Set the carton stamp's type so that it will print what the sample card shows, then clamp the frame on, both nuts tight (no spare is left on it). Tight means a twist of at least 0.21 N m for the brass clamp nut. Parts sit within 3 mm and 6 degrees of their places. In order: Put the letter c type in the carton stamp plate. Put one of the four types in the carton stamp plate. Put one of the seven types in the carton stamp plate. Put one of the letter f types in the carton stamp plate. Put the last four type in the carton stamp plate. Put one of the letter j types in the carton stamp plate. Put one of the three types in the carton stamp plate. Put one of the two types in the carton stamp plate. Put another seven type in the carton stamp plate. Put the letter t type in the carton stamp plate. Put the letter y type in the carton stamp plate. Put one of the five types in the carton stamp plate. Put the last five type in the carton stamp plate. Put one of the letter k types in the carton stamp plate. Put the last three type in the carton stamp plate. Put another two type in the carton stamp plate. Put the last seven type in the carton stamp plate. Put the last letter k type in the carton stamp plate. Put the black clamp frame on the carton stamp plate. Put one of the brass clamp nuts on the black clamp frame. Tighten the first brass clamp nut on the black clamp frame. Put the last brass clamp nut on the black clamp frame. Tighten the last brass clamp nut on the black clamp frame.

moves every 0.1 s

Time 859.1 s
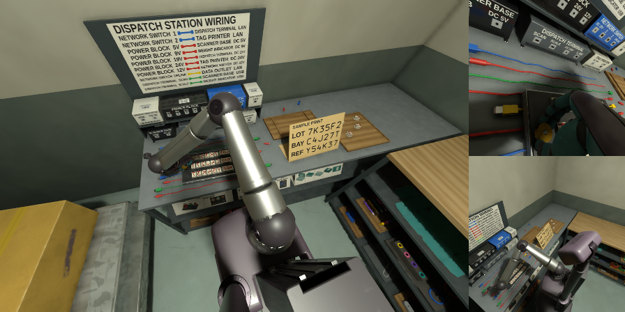C556 R434682356499600500547500588022t513526624i524563625m505563624r490543556l478541551e493576341

R501499498500578499500
R500499498500578499500
R500499498500578500500t506520494i498491497
R500499498500577500500
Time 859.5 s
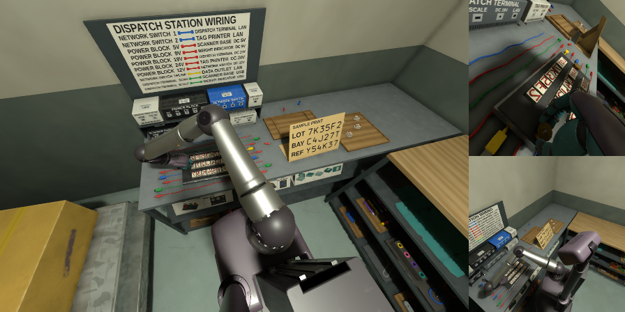C556 R434682356500600500593500536021t514528624i524564625m505564625r490543556l478541551e485587340

R500500499500577500500m501491496
R500500499499578500500
R500500500499578500500e521526518
R501499500499578500500
